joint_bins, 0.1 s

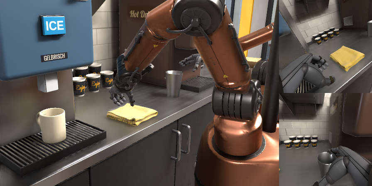R joints 105 36 89 132 7 -8 -12, 455 -287 175, 44 65 -63, 88 -46 13, 81, tips 12 -21 98, 17 96 101, 3 99 99, -10 100 96. L joints 98 20 82 134 21 11 -43, 395 218 134, 2 -50 -86, -100 6 -6, 32, tips 12 -17 104, 17 -62 105, 3 -62 105, -10 -62 102. Torso joints 96. Camera -223 900 446, 61 -74 -29, -77 -64 1

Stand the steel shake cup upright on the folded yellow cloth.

133 137 128 131 127 118 129 255 128 128 128 128 128 128 128 128 128 128 128 128 128 128 128 128 128 128 128 100 128 128 128 128 128 128 128 128 128 128 128 128 128
